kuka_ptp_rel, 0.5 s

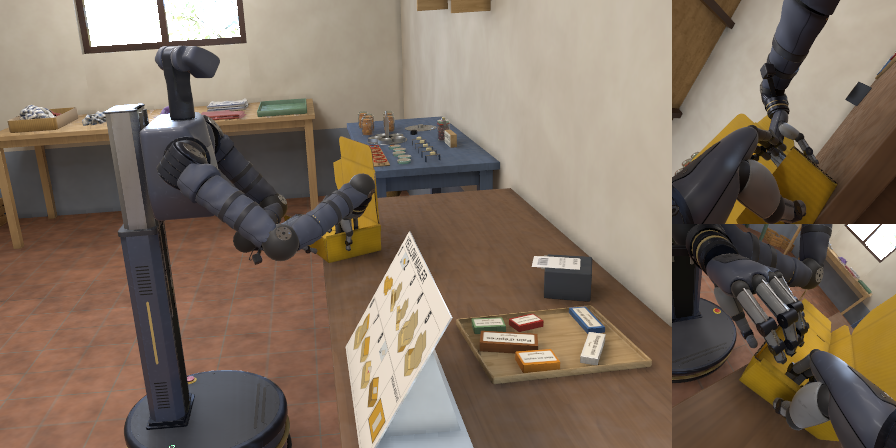R joints 50 25 -47 88 -97 93 115, 492 -77 822, 3 -4 -100, -40 91 -5, 5, tips 15 37 123, 22 57 125, 4 57 124, -13 55 120, -27 55 109. L joints 38 5 -102 106 -60 -107 70, 416 -70 846, 85 19 -50, -53 22 -82, 72, tips 15 -3 124, 21 -90 125, 4 -91 125, -12 -92 122, -28 -93 108. Torso joints 631. Base. Camera 386 -2010 1517, 4 95 -31, 100 -6 -6

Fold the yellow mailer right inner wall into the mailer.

R: PTP_REL {A1 -0.07, A2 0.12, A3 0.06, A4 0.19, A5 0.04, A6 -0.01, A7 0.03}
R: GRIP(0.0)
R: SET_thumb({thumb_x 0.4, thumb_y -6.9, thumb_z 3.1})
R: SET_index({index_x 0.2, index_y 2.9, index_z 1.3})
R: SET_ring({ring_x 0.4, ring_y 2.8, ring_z 1.2})
R: SET_little({little_x -1.0, little_y 1.1, little_z 0.0})
L: PTP_REL {A1 -2.61, A2 0.25, A3 1.62, A4 -1.58, A5 -2.14, A6 2.41, A7 0.12}
L: GRIP(72.4)
